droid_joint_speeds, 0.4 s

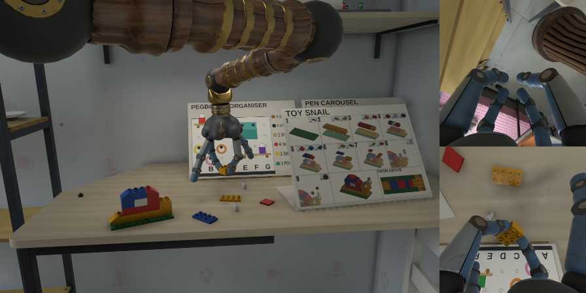R joints 50 90 -102 90 86 -77 -12, 754 -333 72, 6 -4 -100, 59 81 0, 25, tips 0 -21 178, 131 0 169, 0 23 178, -130 0 170. L joints 95 91 -69 140 -73 102 -44, 386 427 294, 0 0 -100, 0 -100 0, 30, tips 0 25 178, 25 0 178, 0 -25 178, -25 0 178. Torso joints 375. Camera -227 -487 374, 96 17 -23, 17 -99 -2

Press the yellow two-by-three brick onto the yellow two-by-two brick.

[0.13, 0.13, 0.09, 0.60, 0.02, -0.12, 0.73, 0.95, 0.000, 0.000, 0.000, -0.026, 0.000, 0.015, 0.000, 0.000, 0.000, 0.024, 0.000, 0.014, 0.00, -0.01, -0.02, 0.00, -0.02, 0.00, 0.00, 0.85, 0.000, 0.000, 0.000, 0.000, 0.000, 0.000, 0.000, 0.000, 0.000, 0.000, 0.000, 0.000, 0.008]
